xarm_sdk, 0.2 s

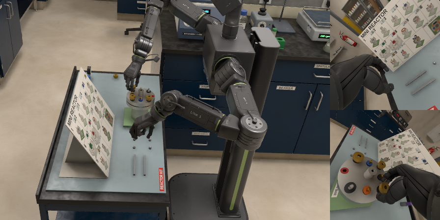R 447 -35 169, -1 -2 -100, 52 85 -2, 30, tips 13 18 104, 20 61 105, 5 61 105, -8 34 52, -18 33 47. L 408 371 207, 0 0 -100, -100 0 0, 33, tips 12 -17 104, 20 -62 106, 5 -62 105, -8 -34 55, -18 -33 50. Base. Camera 452 1534 1146, -8 -82 -57, -100 4 8
right.set_servo_cartesian([447.1, -35.3, 169.0, -178.6, 0.3, 148.4])
right.set_gripper_position(318)
right.move_thumb(12.6, 18.0, 104.2)
right.move_index(20.1, 60.8, 105.0)
right.move_middle(5.1, 60.8, 104.9)
right.move_ring(-8.0, 33.8, 51.8)
right.move_little(-18.1, 32.9, 46.9)
left.set_servo_cartesian([408.3, 371.1, 206.6, 180.0, 0.1, -90.0])
left.set_gripper_position(343)
left.move_thumb(12.3, -16.7, 104.2)
left.move_index(20.2, -61.7, 105.7)
left.move_middle(4.9, -62.0, 105.4)
left.move_ring(-8.5, -33.6, 55.3)
left.move_little(-18.1, -32.6, 49.8)
base.move(0.0, 0.0, 0.0)

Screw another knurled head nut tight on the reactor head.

right.set_servo_cartesian([450.7, -32.7, 171.3, -179.5, 0.3, 171.7])
right.set_gripper_position(320)
right.move_thumb(12.0, 18.4, 104.2)
right.move_middle(5.1, 61.0, 104.8)
right.move_ring(-8.0, 33.7, 53.2)
right.move_little(-17.6, 32.4, 48.4)
left.set_servo_cartesian([408.1, 372.1, 206.2, 180.0, 0.1, -90.0])
left.set_gripper_position(340)
left.move_thumb(12.4, -16.3, 104.2)
left.move_index(20.1, -61.8, 105.7)
left.move_middle(4.9, -62.1, 105.3)
left.move_little(-18.0, -32.5, 49.8)
base.move(0.0, -0.1, 0.0)
